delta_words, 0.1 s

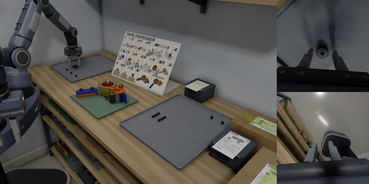R -329 376 447, 0 100 0, -94 0 -34, 30. L -444 576 1482, 0 100 -1, 100 0 1, 51. Base. Camera 607, 0 47 88, 100 0 0

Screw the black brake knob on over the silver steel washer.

R right 0 L down 6 close 4 B500500500
